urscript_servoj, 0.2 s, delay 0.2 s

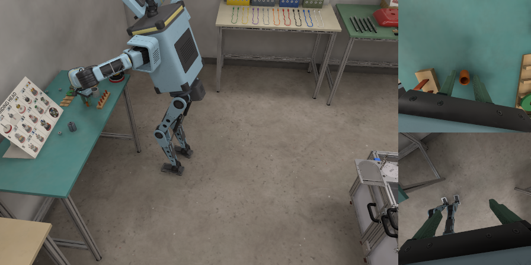R joints -12 117 19 135 98 -64 54, 330 -332 992, 0 1 -100, 0 -100 -1, 110. L joints 107 64 -116 105 -98 64 -58, 433 378 844, 0 0 -100, 98 -17 0, 38. Torso joints 467. Base. Camera -827 1626 2107, 25 -67 -70, -94 -34 -2
servoj([-0.2014, 2.0429, 0.3306, 2.3568, 1.7158, -1.1123, 0.9504]) # right
rq_move(0) # right
servoj([1.8758, 1.1213, -2.0262, 1.8262, -1.7116, 1.1201, -1.0051]) # left
rq_move(166) # left
set_torso([0.467])
set_base([0.000, 0.000, 0.0000])

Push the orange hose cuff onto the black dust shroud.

servoj([1.8774, 1.1223, -2.0254, 1.8272, -1.7104, 1.1224, -1.0056]) # left
rq_move(255) # left
